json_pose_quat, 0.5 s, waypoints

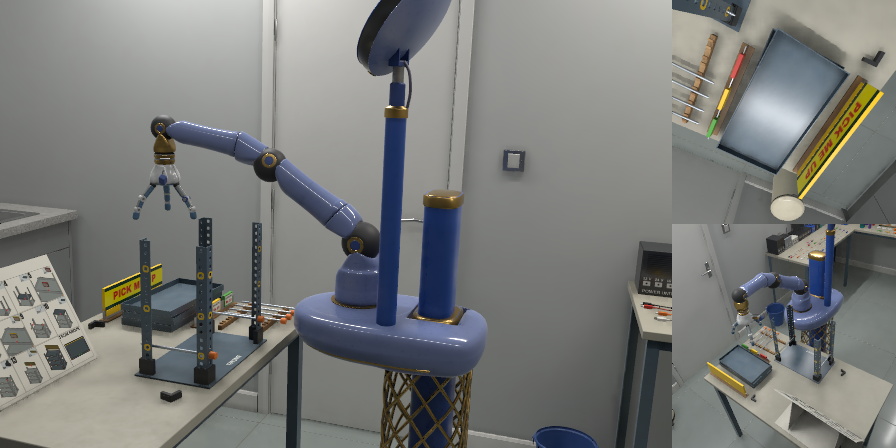R 641 72 336, -1 -1 -100, 100 -2 0, 142, tips 0 -92 140, 79 46 141, -79 46 141. Base. Camera -501 1840 738, 32 -93 -20, -94 -33 3
{"arm": {"position": [0.641, 0.072, 0.336], "rotation": [0.001, 0.712, 0.702, -0.004], "gripper": 0.142, "thumb": [0.000, -0.092, 0.140], "index": [0.079, 0.046, 0.141], "middle": [-0.079, 0.046, 0.141]}, "base": [0.000, 0.000, 0.000]}

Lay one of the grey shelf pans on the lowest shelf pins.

{"arm": {"position": [0.690, 0.004, 0.155], "rotation": [0.003, 0.714, 0.700, 0.001], "thumb": [0.000, -0.092, 0.141], "middle": [-0.080, 0.046, 0.140]}}
